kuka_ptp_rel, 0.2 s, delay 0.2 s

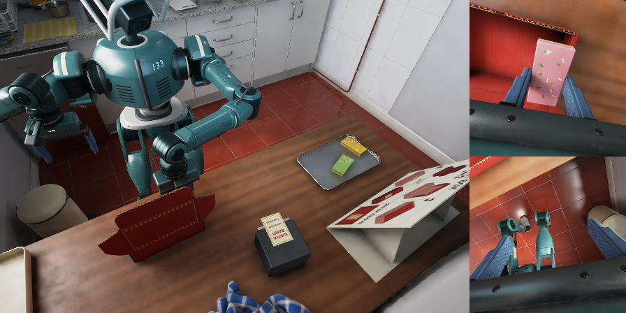R joints 94 55 -62 121 -71 115 -110, 348 -228 1081, 0 0 -100, 0 -100 0, 110. L joints 91 15 -82 77 -90 98 -107, 512 37 973, -1 0 -100, -19 98 0, 46. Torso joints 356. Base. Camera 969 46 1637, -63 21 -75, 31 95 1

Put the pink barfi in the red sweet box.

R: PTP_REL {A1 -0.04, A2 0.06, A3 0.00, A4 -0.02, A5 -0.03, A6 -0.02, A7 -0.09}
L: PTP_REL {A1 0.05, A2 -7.18, A3 -0.65, A4 -8.70, A5 -0.74, A6 -1.13, A7 -1.68}
L: GRIP(43.0)
